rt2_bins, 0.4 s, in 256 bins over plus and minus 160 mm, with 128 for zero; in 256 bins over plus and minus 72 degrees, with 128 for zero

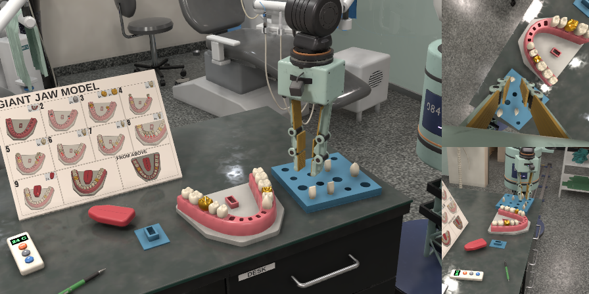R 652 116 119, 2 0 -100, 44 -90 1, 32. Base. Camera 1235 996 689, -35 -83 -45, -91 42 -6

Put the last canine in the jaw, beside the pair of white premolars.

0 57 115 126 128 128 100 209 128 128 128
